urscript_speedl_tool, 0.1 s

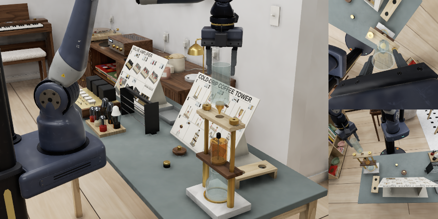R 155 317 1127, -1 100 0, 98 1 -20, 55. Base. Camera 762, -1 36 93, 100 2 0

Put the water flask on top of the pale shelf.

speedl(in_tool([0.003, -0.002, 0.022, 0.00, 0.00, 0.00]), a=5)
rq_move(139)
set_base([0.000, 0.000, 0.00])
